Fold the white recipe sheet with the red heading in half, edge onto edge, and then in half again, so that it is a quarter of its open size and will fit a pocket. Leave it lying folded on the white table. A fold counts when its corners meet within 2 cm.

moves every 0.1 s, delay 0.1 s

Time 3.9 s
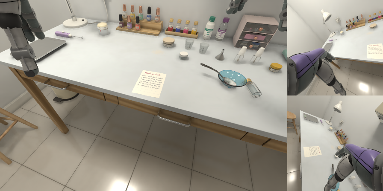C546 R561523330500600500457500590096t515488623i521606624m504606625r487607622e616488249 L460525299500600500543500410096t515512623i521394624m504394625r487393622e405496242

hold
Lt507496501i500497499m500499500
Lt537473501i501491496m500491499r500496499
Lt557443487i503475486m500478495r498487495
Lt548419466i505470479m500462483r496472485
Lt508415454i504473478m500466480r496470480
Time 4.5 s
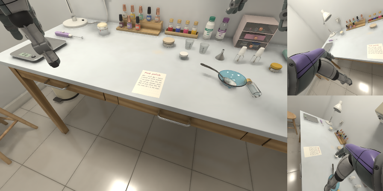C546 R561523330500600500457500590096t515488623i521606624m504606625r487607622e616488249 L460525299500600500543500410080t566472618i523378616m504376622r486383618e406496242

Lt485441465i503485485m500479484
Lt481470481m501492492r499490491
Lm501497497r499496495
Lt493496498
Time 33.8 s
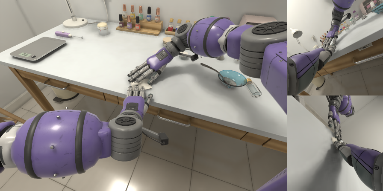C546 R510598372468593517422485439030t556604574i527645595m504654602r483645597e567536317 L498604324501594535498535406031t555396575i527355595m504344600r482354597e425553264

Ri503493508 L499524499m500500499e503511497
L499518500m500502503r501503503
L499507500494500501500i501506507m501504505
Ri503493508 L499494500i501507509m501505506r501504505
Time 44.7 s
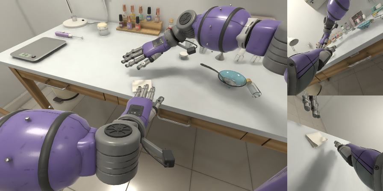C546 R507587378479594528404486475029t556604574i526641600m504654602r483645597e579533313 L503591311506594534484534407030t556396575i527356597m505347602r483358601e421545264

L488503511500508500500
L475506521500516500500
R499500500 L467507525500519500500e464481475
L468507526500520500500e471478479
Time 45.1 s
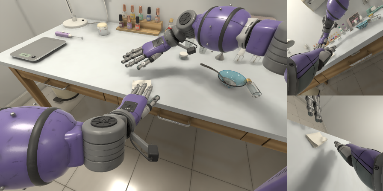C546 R507587378479594528404486475029t556604574i526642600m504654602r483645597e579533313 L497592316511594532470534411030t556396575i527356597m505347602r483358601e411541257

L470507526500520499500e480476485
L472508523500519499500
L475509521500519499500
R501500500 L480509517500517499500
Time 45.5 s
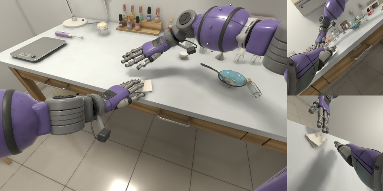C546 R506586378479594528404486475029t556604574i526642599m504654602r483645597e579533313 L485596327520594528445534424030t556396575i527357597m505347602r483358601e406530254

L488510511500510499500
L495512504
L499515501
L500516501500500500500
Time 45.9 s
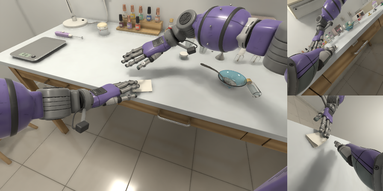C546 R507586378479594528404486475029t556604574i526642599m504654602r483645597e579533313 L481600330524594525436534431030t556396575i527357597m505347602r483358601e408527256

L501521501
L500526500
Ri501502497 L499523499m500502503
L500518499i500505506m500505507r500501501
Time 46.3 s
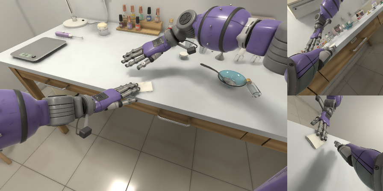C546 R507586378479594529404487475029t556604574i526642599m504654602r483645597e579533314 L481606332526592528437539433035t556396575i527352590m505342595r483352594e407538255

Li500507509m499507510
L500512498i499508511m499509512r499503503
L500501498i499510512m499510512r499504504
L500489498i499510512m499511513r499504504
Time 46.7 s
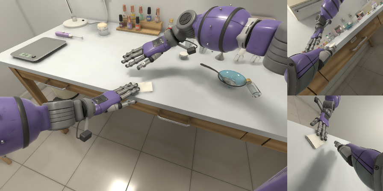C546 R507586378479594529404486475028t556604574i527641600m504654602r483645597e579533313 L481606332527592529437540433035t556396575i527352591m505342596r483352594e407538254

L500480499m499510511r499503502
L500473498i500507507m499507507r499500498
L497472491i501500500m499500500r500497496
L493476485i500496496m500495495
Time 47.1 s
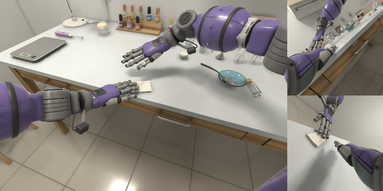C546 R507586378479594528404486475028t556604574i527641600m504654602r483645597e579533313 L481597330525593526436536432024t556396575i526362603m504353609r482358601e407524254

L494486489i500495494m501494494
Li500497496
hold
hold
